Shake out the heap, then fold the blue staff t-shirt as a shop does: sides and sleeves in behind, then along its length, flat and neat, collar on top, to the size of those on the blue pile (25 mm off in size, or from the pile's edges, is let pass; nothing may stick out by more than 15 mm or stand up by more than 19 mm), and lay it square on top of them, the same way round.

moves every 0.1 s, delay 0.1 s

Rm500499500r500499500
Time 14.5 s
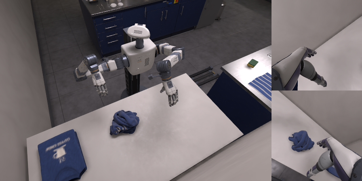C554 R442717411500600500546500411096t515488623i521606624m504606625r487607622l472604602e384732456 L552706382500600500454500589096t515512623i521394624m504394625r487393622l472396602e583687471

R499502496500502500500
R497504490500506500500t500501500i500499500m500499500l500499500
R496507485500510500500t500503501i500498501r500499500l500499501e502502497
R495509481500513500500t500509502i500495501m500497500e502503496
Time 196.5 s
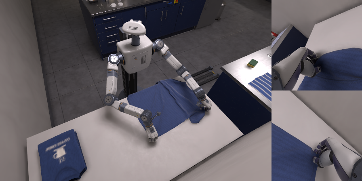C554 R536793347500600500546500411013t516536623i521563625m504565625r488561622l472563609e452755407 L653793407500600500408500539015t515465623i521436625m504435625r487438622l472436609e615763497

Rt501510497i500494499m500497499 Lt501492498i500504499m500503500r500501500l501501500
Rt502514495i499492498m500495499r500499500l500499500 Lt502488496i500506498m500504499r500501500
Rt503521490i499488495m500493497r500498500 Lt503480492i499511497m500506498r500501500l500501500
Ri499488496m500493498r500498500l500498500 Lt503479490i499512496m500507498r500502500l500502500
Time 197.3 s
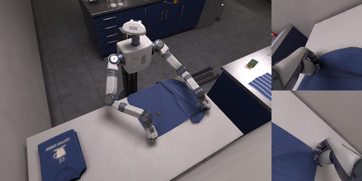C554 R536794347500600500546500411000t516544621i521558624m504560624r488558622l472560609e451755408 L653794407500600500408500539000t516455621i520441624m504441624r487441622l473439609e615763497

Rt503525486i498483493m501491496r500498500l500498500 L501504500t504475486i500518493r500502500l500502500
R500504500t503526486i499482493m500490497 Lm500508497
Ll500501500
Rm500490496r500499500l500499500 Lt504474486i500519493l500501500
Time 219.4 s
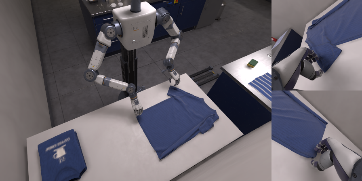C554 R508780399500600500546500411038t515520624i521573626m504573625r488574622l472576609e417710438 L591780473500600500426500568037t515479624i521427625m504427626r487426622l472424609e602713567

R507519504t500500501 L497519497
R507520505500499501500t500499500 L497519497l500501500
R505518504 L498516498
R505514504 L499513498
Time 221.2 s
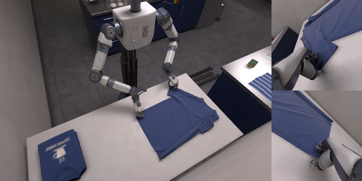C554 R512793402499600500547500412035t515521624i521571625m504572625r488573622l472575609e424716441 L590793472501600500426501568036t515478624i521427625m504428626r487427622l472425609e597718564

Rt501510498i500495499m500498499 Lt500490498i500505499m500503499
Rt500504500i500498500m500499500 Lt500496499i500502499m500502499
Rt500509498i500494499m500497500l500498500 Lt501491498i500505499m500504499r500502500l500503500
Rt500499500i500499500m500501500 L500502501t500500501i500500501m500501500l500501500
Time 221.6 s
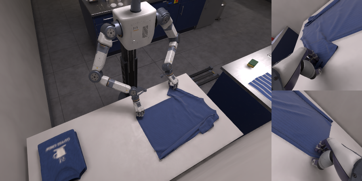C554 R512793401500600500547500412027t516528624i521569625m504570625r488566622l472568609e424716441 L590793471501600500426501568027t515472623i521430624m504430625r487434622l472431609e597718564

Rt501510498i500494499m500498500r500499500l500499500 Lt501489497i500506499m500503499
Rt500499501i500501501m500500501r500498500l500499500 Lt502478492i500513497m500506498r500501500l500501500
R500503501t500506499i500497499m500498500 L500502500t502480493m500507499r500502500l500502500
Rt501511496i500493498m500495499r500498500l500498500 Lt500492498i500506499m500504500r500503500l500503500
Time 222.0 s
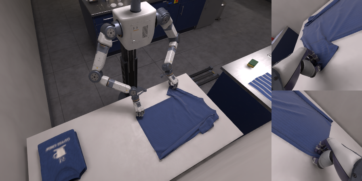C554 R512793401500600500547500412020t516533623i521566625m504568625r488565622l472567609e424716441 L590793472501600500426501568003t517455619i521439623m504436623r487435622l472433610e597718564

Rt500509498i500494499m500496500r500498500l500498500 Lt499502502i500502500r500504500l501504500
Rt500502500i500498500m500499500l500498500 L500502500t499505503i500500501m500500501r500504500l501504500
Rt499496502i500501501r500498500l500498500 Lt499506503l500503500
Rt499495502m500500501r500498500l500497500 Lt499506502i500499501r500502500l500502500
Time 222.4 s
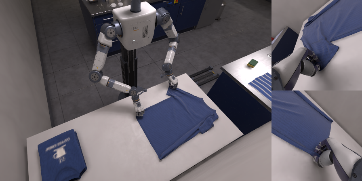C554 R512793401500600500547500412007t516540621i521561624m504564624r488563622l472565609e424716441 L590793472501600500426501568004t516458621i521440623m504438624r487439622l473437610e597718564

Rt500495502m500500501 Lt500505501i500498501r500502500l500502500
R500503500r500498500 Lt500504501l500501500
Ri500501501l500499500 L500502500t500505501i500497501m500499500r500498500l500498500
Rt500503499i500499500m500499500 Lt500503501m500499501r500500499l500500499
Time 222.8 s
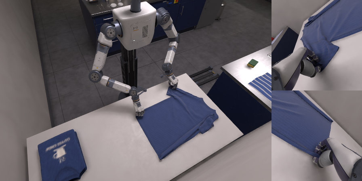C554 R512793401500600500547500412012t516535623i521561624m504564624r488561622l472562609e424716441 L590793472501600500426501568010t516464623i521440624m504438624r487441622l473439610e597718564

Rt501509497i500496499m500497500r500499500 Lt500497500i500499501m500500501
Rt501511497i500495499l500499500 Lt501491498i500501500m500502500r500501500l500501500
Rr500499500 L500502500t501490497i500503499m500502499
Rt501512495i500493498m500496499r500498500l500498500 Lt501486494i500506498m500504498r500501500l500501500
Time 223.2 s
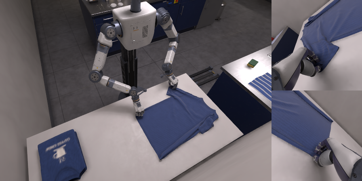C554 R512793401500600500547500412002t516543621i521558624m504561624r488559622l472561609e424716441 L590793472501600500426501568006t516460622i521440624m504439625r487441622l472439609e597718564

Rt501515493i500491497m500495499 Lt501487495i500507498m500504498
Rt503522488i499486495m500493498r500498500 Lt502480491i500511496m500506498r500501500
Rt503523488i499485495m500494498l501499500 Lt503477488i499514495m500506498
Rt503524487i499484494m501494498r500498500l500498500 Lt503476487i499516494m501507498r500501500l500501500
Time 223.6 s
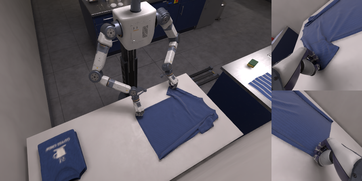C554 R512793401500600500547500412000t516545621i521558624m504557623r488557622l472559609e424716441 L590793472501600500426501568000t516455621i521441624m504442623r487442622l472440609e597718564

Rt503525486i499483493m501493497l500498500 Lr500502500l500502500
Rt503525486i499482493r500498500l500498500 Lt504476487i499517494
Rl500498500 Lt504475486m500507497r500502500l500502500
Rt503526486m500492497r500498500 Li499518493m500508497
Lt504474486r500502500l500502500
Ri499481492l500499500
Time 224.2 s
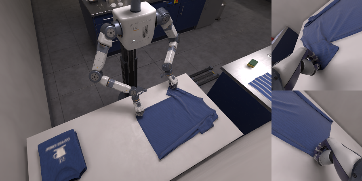C554 R512793401500600500547500412000t516546621i520557625m504557624r488554622l472556609e424716441 L590793472501600500426501568000t515455621i521441624m504443624r487445622l472443609e596718564

Rt503527485m501492497r500499499
R499503500l500499500 Lt504474485i499519493
Rr500499500
Ri503480492 Lm500508497
Lm500509496r500501500l500501500
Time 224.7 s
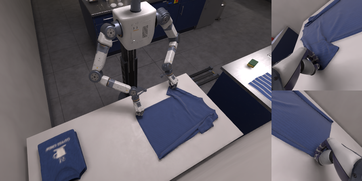C554 R512793402500600500547500412000t514546621i517558625m504556624r488553621l472555609e424716441 L590793472500600500426501568000t515455621i520441625m504443624r487446622l472444609e597718564

Rl500499500 Lt504473484i500519492
Rm500491496
Rr500499500 Li499519492
Lt504473485
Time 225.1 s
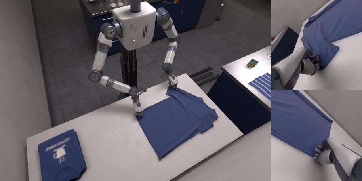C554 R512793401500600500547500412000t517546621i521557625m505556624r488552622l472554609e424716441 L590793472501600500426501568000t515454621i523442625m503444624r487447622l472445609e597718564

R500501501500500500500t503527484i498480491 L500500500
R500498502499500499500 L500494502499502500500
R499494503498501499500 L501488504498503498500i498519492r500501500
R498491505496501498500 L501483507497504497500l500501500
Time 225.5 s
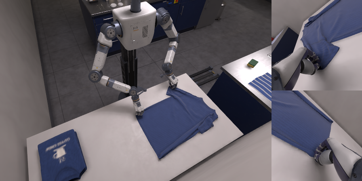C554 R512793402500600499547499412000t514546621i517558625m504554624r488552622l472554609e423716441 L590792472501600499427501568000t515453621i522442625m503444624r487447622l472445609e597718565

R497491508496500497500 L501482509497505497500m501509496
R496493510495500497500 L501484512496506497500m501510496
R495495512495500497500 L501487515495506496500
R494497514494500497500 L501490518495506496500
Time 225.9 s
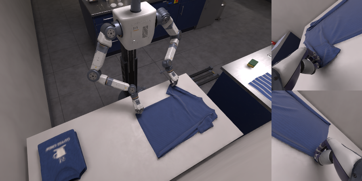C554 R511789404504600494546493412000t515546621i517558625m504554624r488552622l472554609e420716444 L591785475504600495432507573000t515451621i525443625m503444625r487448622l472446609e600713570

R492498516494500498500 L500492521495506496500r500501500
R491499519495500498500 L500493522495506497500
R490499519496500498500 L500495522496505497500e508480517
R491500517496500498500 L500497520497504497500
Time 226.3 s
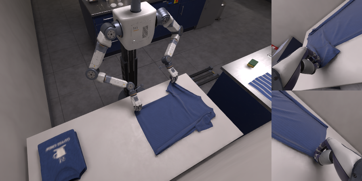C554 R508788410507599486546484412000t515546621i517558625m504554624r488552622l472554609e415717450 L591782483509599487439516578000t515451620i525443625m503444625r487448622l472446609e603705579

R494500512497500498500 L500499515498503498500
R497501506 L500500508499502499500
Re499499499
hold
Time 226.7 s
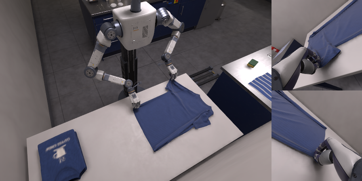C554 R505788415510598482545480413000t515546621i517558625m504554624r488552622l472554609e411717454 L591781489512598484443520580000t515451620i525444625m503444625r487449622l472446609e605700583

hold
hold
hold
hold
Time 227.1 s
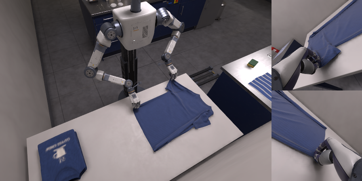C554 R505788415510598482545480413000t515546621i517558625m504554624r488552622l472554609e411717454 L591781489512598484443520580000t515451620i525444625m503444625r487449622l472446609e605700583

hold
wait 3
R498499505499501500500 L498499505499500500500
R495499510 L497497510
R493499515499500500500 L495496514
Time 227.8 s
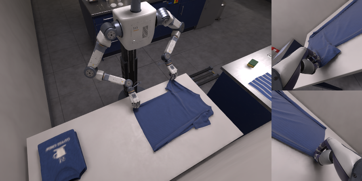C554 R505788416509598482545479413000t515546621i517558625m504554624r488552622l472554609e411717454 L591781490511598483443520580000t515451620i525444625m503444625r487449622l472446609e604700583

R491499517 L495495516499500499500
R491499518499500499500 L494495518
R490499519499500499500 L494495520499500499500
R490499520498500499500e490496509 L493494520499500499500
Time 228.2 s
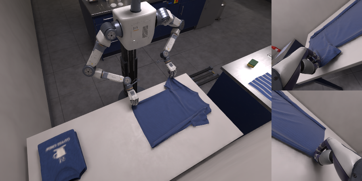C554 R501788423510598480545478413000t515546621i517558625m504554624r488552622l472554609e408716458 L588778496512598482443522580000t515451620i525444625m503444625r487449622l472446609e604696587

R490499521 L493494521498500499500
R489499521 L493494521
R490498520499500500500 L493495520499500499500e502488507
R491499519498500499500 L494495519e502490505
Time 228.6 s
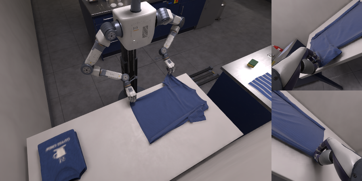C554 R498787430511597479545476414000t515546621i517558625m504554624r488552622l472554609e404714462 L586776504513597480444524579000t515451620i525444625m503444625r487449622l472446609e604691592

R491500518 L494496517499500499500e502491505
R492499515 L495496515
R494499512499500500500 L496496512
R496500507 L498498507
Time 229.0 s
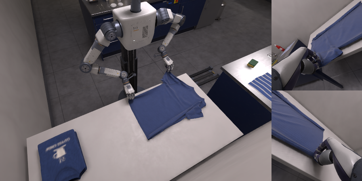C554 R494786437512597477544474414000t515546621i517558625m504554624r488552622l472554609e400713466 L583774511515597479444525579000t515451620i525444625m503444625r487449622l472446609e605687594

R499500503
hold
hold
hold
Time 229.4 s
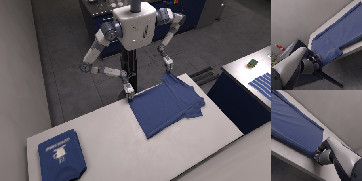C554 R493786439512597477544474414000t515546621i517558625m504554624r488552622l472554609e399713467 L583774512514597479444525579000t515451620i525444625m503444625r487449622l472446609e605686594

hold
L499501501
hold
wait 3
R501496498501500500500 L503493496
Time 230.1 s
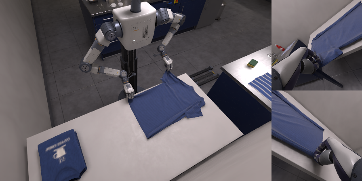C554 R493786439512597477544474414000t515546621i517558625m504554624r488552622l472554609e400713467 L582774512514597479444525579000t515451620i525444625m503444625r487449622l472446609e605686595

R502493495502500501500 L505486491501500501500
R503490493503500501500 L507482487502500502500
R503490492503500502500 L508481485503500502500
R503489491503500502500 L509480484503500502500
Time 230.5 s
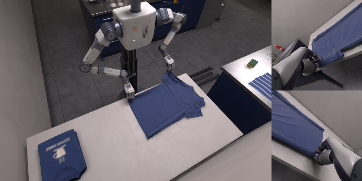C554 R494784437511597480545477414000t515546621i517558625m504554624r488552622l472554609e399712465 L584769509513597481444523579000t515451620i525444625m503444625r487449622l472446609e608684593

R504489490504500502500 L510479483503501502500
R504489489504500502500 L510479481504501502500
R505490489504500502500 L511480479504501502500
R506490489505500502500 L511481477504501503500
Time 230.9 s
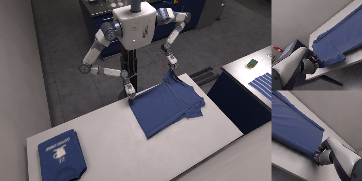C554 R495779433508599485545483413000t515546621i517558625m504554624r488552622l472554609e400711461 L588761502510598486444517581000t515451620i525444625m503444625r487449622l472446609e614680589

R506491488505500502500 L513482475504501503500
R506492487505500502500 L514482473505501503500
R507492486505500503500e507497482 L516482471505501503500
R507492485506500503500e509497481 L516484469505501503500
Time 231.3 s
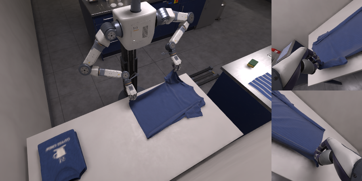C554 R498776429505600491546490412000t515546621i517558625m504554624r488552622l472554609e402711456 L594753492505600492444510582000t515451620i525443625m503444625r487449622l472446609e620678583

R507493484506500503500 L517485467505501503500
R507494484506500503500 L517487466505501504500
R508495484506500503500 L518488466505501504500
R508496484506500503500 L518492466506501504500
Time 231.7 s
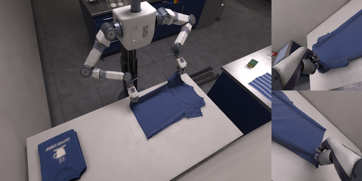C554 R501773423500600500546500411000t515546621i517558625m504554624r488552622l472554609e406710449 L601748479501600499445501584000t515451620i525443625m503444625r487449622l472446609e622681576

R508498483506500503500 L518496465506501503500
R508501483506500503500 L517502464506501503500
R508503483506500503500 L517507464505501503500
R509505483506500503500 L518510464505501504500
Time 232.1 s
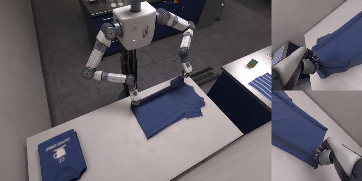C554 R504773416496600508546509412000t515546621i517558625m504554624r488552622l472554609e411711444 L608747466496600507447491584000t515450620i525443625m503444625r487449622l472446609e623691564

R508506483506500503500 L518513465506501504500t504476486
R508507484506500503500 L517517466506502503500
R507508485506500503500i503479491 L516519467505502503500i495518492
R507509486506500502500 L515519470505501503500l500501500
